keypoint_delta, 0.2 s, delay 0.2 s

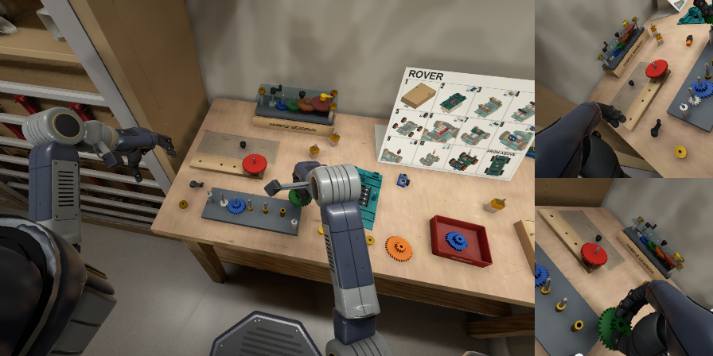R 89 561 343, 0 100 0, -9 0 100, 18, tips 16 31 123, 24 64 125, 6 64 125, -10 43 56, -22 42 51. L -293 522 405, 0 100 0, -60 0 -80, 90, tips 15 6 124, 24 -99 125, 7 -99 125, -10 -40 66, -21 -39 59. Base. Head 12 55. Camera 685, 0 82 57, 100 0 0

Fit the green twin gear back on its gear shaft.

R412502503499500515502500487t501516495i499492498m500492497r500500500l501499501 L500500500498500496503500503t500500500i500499500m500500500r500500500l500499499 E500500
